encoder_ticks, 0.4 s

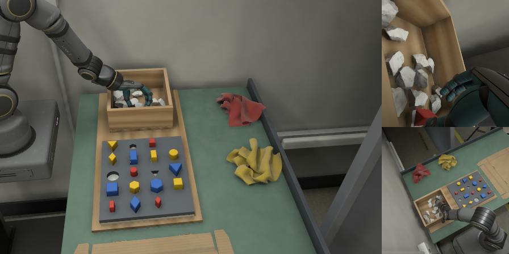R joints -34 19 -1 134 55 -31 -58, 448 153 79, 28 -30 -91, 91 39 15, 39, tips 13 13 105, 18 65 105, 3 65 105. Torso joints 504. Base. Camera 421 -851 897, 15 72 -67, 99 -16 5
1663,2268,2034,3571,2678,1701,1386,39,13,13,105,18,65,105,3,65,105,504,0,0,2048

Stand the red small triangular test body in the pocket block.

1635,2295,2032,3497,3006,1670,1279,39,13,14,105,18,65,105,3,65,105,504,0,0,2048
